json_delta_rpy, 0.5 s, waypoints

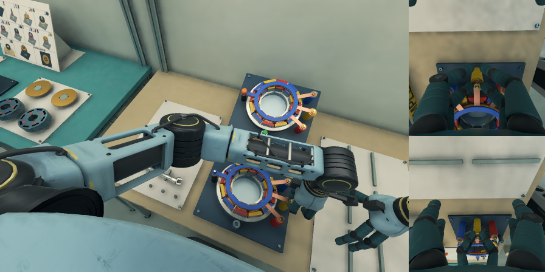R 351 -291 987, 0 26 -97, -100 1 0, 112, tips 19 -66 132, 19 66 131, -19 66 131, -19 -66 131. L 352 -171 969, 0 -8 -100, -100 2 0, 8, tips 19 12 131, 19 -12 131, -19 -13 132, -19 14 132. Base. Camera 119 23 1530, 51 21 -83, 38 -93 0

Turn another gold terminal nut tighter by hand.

{"right": {"position": {"x": -0.4, "y": 0.1, "z": 0.0}, "thumb": {"thumb_x": 0.1, "thumb_y": 0.1, "thumb_z": 0.0}, "index": {"index_x": 0.0, "index_y": -0.1, "index_z": 0.1}, "middle": {"middle_x": 0.0, "middle_y": -0.1, "middle_z": 0.1}, "ring": {"ring_x": 0.0, "ring_y": -0.6, "ring_z": 0.1}}, "left": {"position": {"x": -8.3, "y": 1.8, "z": 0.1}, "rotation": {"roll": 0.1, "pitch": 0.2, "yaw": -26.1}, "grip": 0.08, "thumb": {"thumb_x": 0.0, "thumb_y": 0.6, "thumb_z": -0.1}, "index": {"index_x": 0.0, "index_y": -0.3, "index_z": 0.1}, "middle": {"middle_x": 0.0, "middle_y": 4.0, "middle_z": -1.0}, "ring": {"ring_x": 0.0, "ring_y": -4.1, "ring_z": -2.2}}, "base": {"forward": 0.1, "left": 0.4, "turn_left": 0.0}}
